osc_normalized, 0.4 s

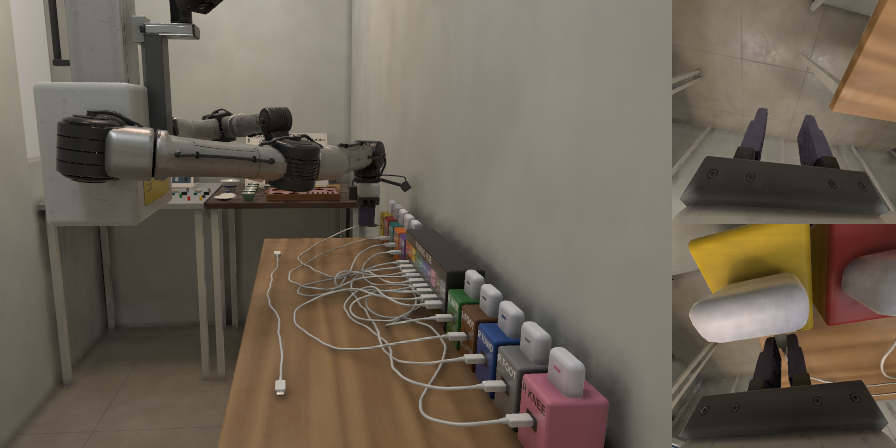R 579 163 55, 0 0 -100, 1 -100 0, 12. L 349 333 138, 5 0 -100, 1 -100 0, 40. Base. Camera 395 -1189 333, 8 98 -21, 100 -8 1

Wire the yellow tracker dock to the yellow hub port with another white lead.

[0.056, -0.001, -0.014, 0.000, 0.000, 0.000, 1.00, 0.000, 0.000, 0.000, 0.000, 0.000, 0.000, 0.15, 0.000, 0.000, 0.000]
